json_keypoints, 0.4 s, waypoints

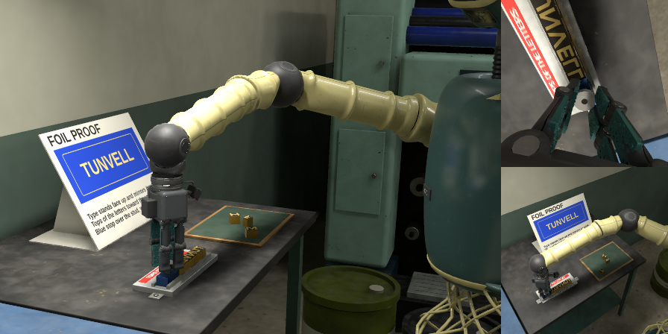R 795 309 64, 0 1 -100, -52 86 1, 25. Base. Camera 633 1560 536, 0 -98 -22, -100 -1 2
{"arm": {"points": [795.0, 308.2, 184.3, 806.3, 290.3, 64.1, 783.1, 328.5, 64.5]}, "base": [0.0, 0.0, 0.000]}

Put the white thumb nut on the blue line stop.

{"arm": {"points": [795.0, 308.8, 181.6, 804.0, 294.5, 61.5, 785.7, 325.3, 61.8]}, "base": [-0.5, 0.0, -0.001]}
